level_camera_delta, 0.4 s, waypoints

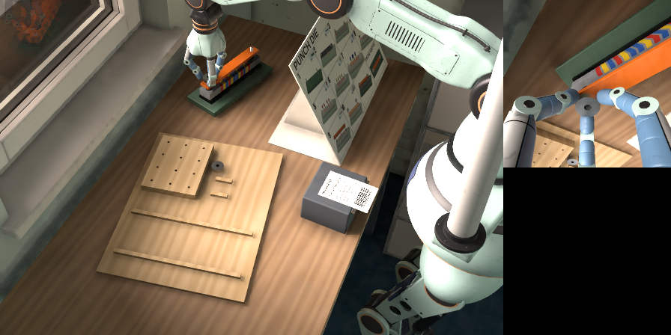R -98 1056 1230, 0 100 -1, 97 0 -23, 27, tips 0 -20 146, 18 12 146, -20 12 146. Base. Camera 1149, 1 75 66, 100 -1 0

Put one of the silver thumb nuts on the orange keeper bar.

R501500499500405500506t500496500i502501500m499502500 B500500500
